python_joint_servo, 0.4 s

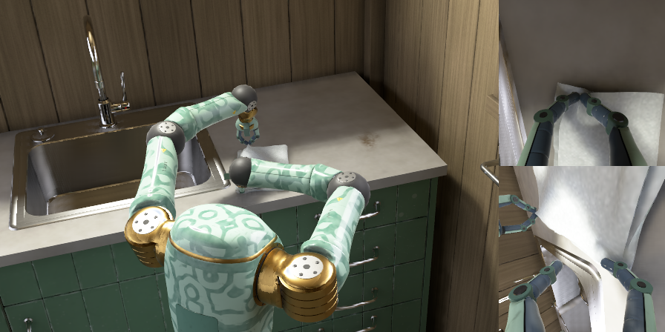R joints 103 -3 -94 92 43 -60 -107, 438 216 940, 63 51 -58, -45 -36 -81, 36, tips 0 -24 97, 0 23 97. L joints 117 34 -114 56 -88 74 -38, 590 277 946, 34 20 -92, 50 -86 0, 0, tips 0 3 98, 0 -7 98. Torso joints 272. Camera -764 -604 1856, 71 47 -52, 51 -86 -7
right.servo_j([1.795, -0.059, -1.635, 1.613, 0.759, -1.056, -1.874])
right.gripper.move(0.036)
right.move_thumb(0.000, -0.024, 0.097)
right.move_index(0.000, 0.023, 0.097)
left.servo_j([2.043, 0.594, -1.983, 0.983, -1.533, 1.288, -0.668])
left.gripper.move(0.000)
left.move_thumb(0.000, 0.003, 0.098)
left.move_index(0.000, -0.007, 0.098)
torso.move(0.272)

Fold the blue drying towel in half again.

right.servo_j([1.793, -0.059, -1.636, 1.613, 0.756, -1.055, -1.872])
right.gripper.move(0.044)
right.move_thumb(0.000, -0.023, 0.096)
right.move_index(0.000, 0.031, 0.097)
left.servo_j([2.043, 0.605, -1.985, 0.999, -1.536, 1.285, -0.663])
left.move_thumb(0.000, -0.011, 0.090)
left.move_index(0.000, 0.015, 0.086)
